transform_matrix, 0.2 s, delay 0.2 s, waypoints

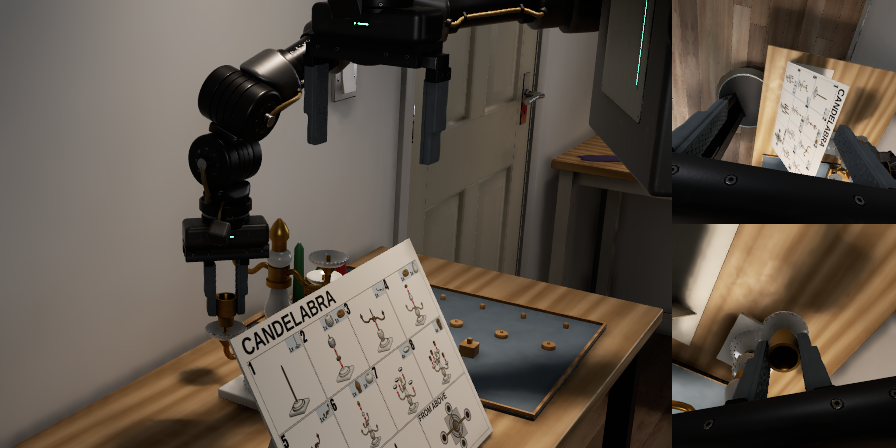R 617 -57 988, 0 0 -100, 95 31 0, 28. L 419 294 1308, 0 0 -100, 87 -50 0, 110. Camera 399 1167 1507, 5 -95 -31, -100 -7 3
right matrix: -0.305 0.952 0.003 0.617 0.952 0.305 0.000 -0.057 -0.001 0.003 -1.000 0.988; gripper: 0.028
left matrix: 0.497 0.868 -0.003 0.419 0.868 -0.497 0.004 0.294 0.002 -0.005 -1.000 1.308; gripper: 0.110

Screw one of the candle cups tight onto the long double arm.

right matrix: -0.305 0.952 0.003 0.618 0.952 0.305 -0.001 -0.058 -0.001 0.002 -1.000 0.981; gripper: 0.018
left matrix: 0.497 0.868 -0.003 0.419 0.868 -0.497 0.004 0.295 0.002 -0.005 -1.000 1.308
